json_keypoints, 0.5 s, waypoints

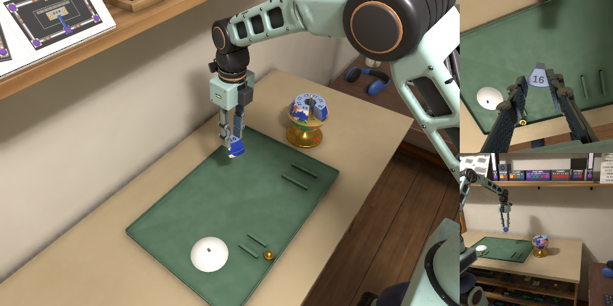R 602 -57 213, 2 2 -100, -5 -100 -3, 34. Base. Camera 198 425 791, 45 -53 -72, -78 -63 -3
{"arm": {"points": [599.2, -60.2, 333.2, 603.0, -30.5, 213.9, 600.3, -84.1, 212.6]}, "base": [0.0, 0.0, 0.000]}

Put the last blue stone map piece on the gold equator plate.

{"arm": {"points": [546.4, -234.9, 334.6, 552.8, -209.5, 215.4, 543.3, -252.6, 214.0]}, "base": [0.2, 0.0, 0.001]}
